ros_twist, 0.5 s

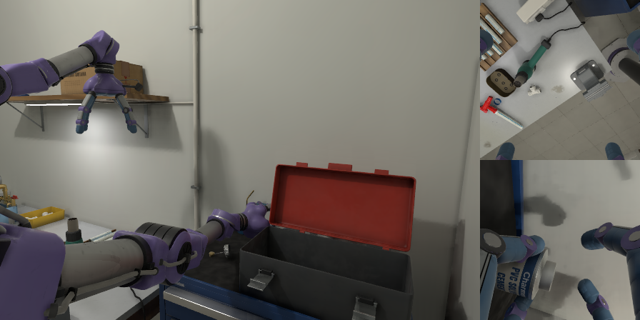R 996 -302 1050, 84 -52 -15, -14 -48 87, 67, tips 0 -39 180, 48 0 178, 0 48 179, -64 2 179. L 735 258 1389, 0 0 -100, 0 -100 0, 195, tips 0 110 179, 110 0 179, 0 -110 179, -110 0 179. Camera -38 -531 1433, 92 35 -15, 36 -93 1

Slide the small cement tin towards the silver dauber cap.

right_twist: {linear: {x: 0.000, y: 0.000, z: 0.000}, angular: {x: 0.00, y: 0.00, z: 0.00}}
right_gripper: {position: 0.062}
right_thumb: {thumb_x: 0.000, thumb_y: 0.008, thumb_z: -0.003}
right_index: {index_x: 0.000, index_y: 0.000, index_z: 0.000}
right_middle: {middle_x: 0.000, middle_y: 0.000, middle_z: 0.000}
right_ring: {ring_x: 0.000, ring_y: 0.000, ring_z: 0.000}
left_twist: {linear: {x: 0.000, y: 0.000, z: 0.000}, angular: {x: 0.00, y: 0.00, z: 0.00}}
left_gripper: {position: 0.195}
left_thumb: {thumb_x: 0.000, thumb_y: 0.000, thumb_z: 0.000}
left_index: {index_x: 0.000, index_y: 0.000, index_z: 0.000}
left_middle: {middle_x: 0.000, middle_y: 0.000, middle_z: 0.000}
left_ring: {ring_x: 0.000, ring_y: 0.000, ring_z: 0.000}
